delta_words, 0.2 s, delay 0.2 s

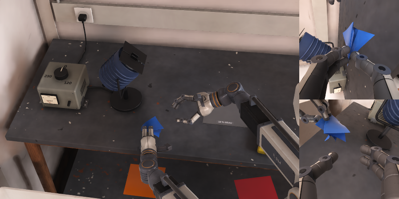R 33 1366 1214, -90 43 2, -14 -34 93, 40, tips 0 -29 145, 12 28 146, -12 28 146. L -82 1371 1124, -3 30 95, 4 95 -30, 0, tips 0 11 148, 12 -6 148, -12 -7 147. Camera 1453, -4 73 69, 100 6 0

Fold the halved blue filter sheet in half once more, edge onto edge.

R open 1t500500500i500500500m500500500 L right 1 down 6 near 1 tipaway 5 ccw 3 tipleft 2t500490496i500507497m500506498
